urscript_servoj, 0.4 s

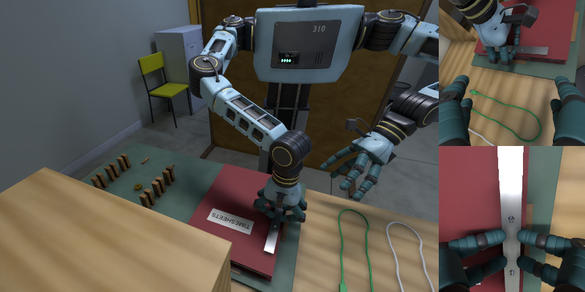R joints 77 15 -99 68 -98 73 159, 527 -58 34, 1 0 -100, 23 97 0, 11, tips 19 -14 109, 19 13 108, -19 14 108, -19 -14 109. L joints 70 59 -89 117 -105 38 -126, 477 81 140, 33 -59 -74, -93 -5 -37, 112, tips 18 66 131, 19 -66 131, -19 -67 131, -19 66 131. Torso joints 746. Base. Camera 901 -129 519, -80 -17 -57, -18 98 -5
servoj([1.3370, 0.2604, -1.7355, 1.1826, -1.7099, 1.2771, 2.7680]) # right
rq_move(229) # right
set_thumb([0.019, -0.014, 0.109]) # right
set_index([0.019, 0.013, 0.108]) # right
set_middle([-0.019, 0.014, 0.108]) # right
set_ring([-0.019, -0.014, 0.109]) # right
servoj([1.2284, 1.0257, -1.5506, 2.0458, -1.8273, 0.6657, -2.1993]) # left
rq_move(0) # left
set_thumb([0.018, 0.066, 0.131]) # left
set_index([0.019, -0.066, 0.131]) # left
set_middle([-0.019, -0.067, 0.131]) # left
set_ring([-0.019, 0.066, 0.131]) # left
set_torso([0.746])
set_base([0.000, 0.000, 0.0000])

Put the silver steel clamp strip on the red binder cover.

servoj([1.3341, 0.2616, -1.7371, 1.1846, -1.7132, 1.2732, 2.7701]) # right
rq_move(205) # right
set_thumb([0.019, -0.020, 0.109]) # right
set_index([0.019, 0.020, 0.108]) # right
set_middle([-0.019, 0.020, 0.108]) # right
set_ring([-0.019, -0.020, 0.109]) # right
servoj([1.2282, 1.0257, -1.5508, 2.0462, -1.8292, 0.6652, -2.1984]) # left
set_base([0.000, 0.000, -0.0001])
